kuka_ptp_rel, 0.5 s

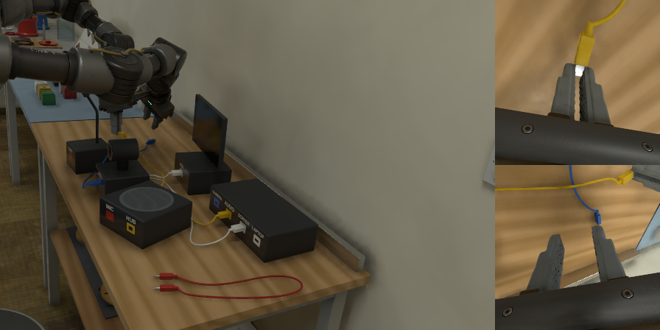R joints 78 -16 -76 50 -66 1 113, 524 236 147, -8 58 -81, -59 62 51, 31. L joints 94 62 -120 113 -63 -8 -87, 422 418 50, 3 -4 -100, -71 -70 1, 7. Torso joints 731. Base. Camera 412 -1244 635, 26 89 -38, 96 -24 12

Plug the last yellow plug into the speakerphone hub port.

R: PTP_REL {A1 0.36, A2 0.18, A3 -0.61, A4 0.56, A5 0.34, A6 0.47, A7 0.72}
L: PTP_REL {A1 0.18, A2 4.89, A3 3.55, A4 5.58, A5 5.00, A6 -1.25, A7 43.18}
L: GRIP(0.0)
SET_torso({t1 -1.2})
